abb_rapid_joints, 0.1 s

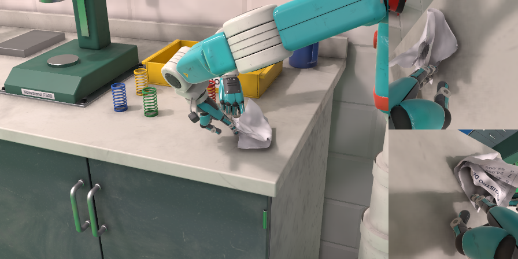R joints 61 7 -75 42 90 -73 -96, 358 -23 847, 9 -13 -99, -52 84 -16, 0, tips 21 55 58, 18 96 62, 3 27 42, -7 24 39, -14 25 36. L joints 75 34 -101 66 115 -57 -121, 373 116 871, 36 -3 -93, 67 70 24, 33, tips 21 -55 59, 18 -94 64, 3 -101 67, -6 -25 39, -16 -24 36. Torso joints 428. Camera 6 912 1324, 39 -80 -45, -91 -42 -4
T_ROB_R: MoveAbsJ [61.3,7.5,-75.5,41.8,90.5,-73.1,-96.0], vmax, fine, tool0;
T_ROB_R: g_MoveTo 0.0;
T_ROB_R: Set_thumb [20.6,54.7,57.7];
T_ROB_R: Set_index [17.6,96.4,61.8];
T_ROB_R: Set_middle [3.3,26.6,42.1];
T_ROB_R: Set_ring [-6.8,24.5,38.7];
T_ROB_R: Set_little [-14.3,24.8,36.0];
T_ROB_L: MoveAbsJ [74.6,33.9,-101.5,66.3,114.5,-57.4,-121.2], vmax, fine, tool0;
T_ROB_L: g_MoveTo 33.1;
T_ROB_L: Set_thumb [20.5,-54.9,59.0];
T_ROB_L: Set_index [17.9,-94.4,63.6];
T_ROB_L: Set_middle [2.7,-101.4,67.5];
T_ROB_L: Set_ring [-6.3,-24.9,38.9];
T_ROB_L: Set_little [-15.6,-24.2,36.0];
Set_torso [428.2];

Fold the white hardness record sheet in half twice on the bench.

T_ROB_R: MoveAbsJ [61.0,7.3,-76.5,41.8,89.0,-72.0,-95.3], vmax, fine, tool0;
T_ROB_R: Set_thumb [20.4,54.4,57.1];
T_ROB_R: Set_index [17.6,80.4,75.8];
T_ROB_R: Set_middle [3.3,26.8,41.7];
T_ROB_R: Set_ring [-6.1,24.2,39.2];
T_ROB_R: Set_little [-13.6,24.0,36.4];
T_ROB_L: MoveAbsJ [75.1,35.1,-102.6,72.4,112.2,-54.8,-116.4], vmax, fine, tool0;
T_ROB_L: g_MoveTo 32.7;
T_ROB_L: Set_thumb [20.5,-55.0,58.9];
T_ROB_L: Set_index [17.9,-94.5,63.5];
T_ROB_L: Set_middle [3.3,-101.6,67.6];
T_ROB_L: Set_ring [-6.1,-24.8,39.2];
T_ROB_L: Set_little [-15.6,-23.8,36.6];
